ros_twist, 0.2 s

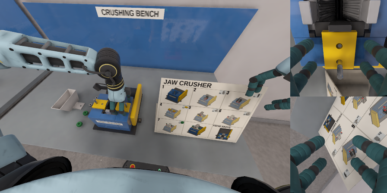R 331 -332 314, 0 -1 -100, 87 49 0, 36, tips 19 -26 131, 19 26 131, -19 26 131, -19 -26 131. L 358 131 162, 0 0 -100, 100 -5 0, 67, tips 18 42 131, 19 -41 131, -19 -41 131, -19 41 131. Camera 127 6 545, 60 5 -80, 9 -100 0

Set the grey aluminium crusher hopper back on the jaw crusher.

right_twist: {linear: {x: 0.000, y: 0.000, z: 0.000}, angular: {x: 0.00, y: 0.00, z: 0.00}}
right_gripper: {position: 0.037}
right_thumb: {thumb_x: 0.000, thumb_y: 0.000, thumb_z: 0.000}
right_index: {index_x: 0.000, index_y: 0.000, index_z: 0.000}
right_middle: {middle_x: 0.000, middle_y: 0.000, middle_z: 0.000}
right_ring: {ring_x: 0.000, ring_y: 0.000, ring_z: 0.000}
left_twist: {linear: {x: 0.001, y: -0.002, z: 0.133}, angular: {x: 0.01, y: 0.00, z: -0.04}}
left_gripper: {position: 0.072}
left_thumb: {thumb_x: 0.000, thumb_y: 0.000, thumb_z: 0.000}
left_index: {index_x: 0.000, index_y: 0.000, index_z: 0.000}
left_middle: {middle_x: 0.000, middle_y: 0.000, middle_z: 0.000}
left_ring: {ring_x: 0.000, ring_y: 0.000, ring_z: 0.000}
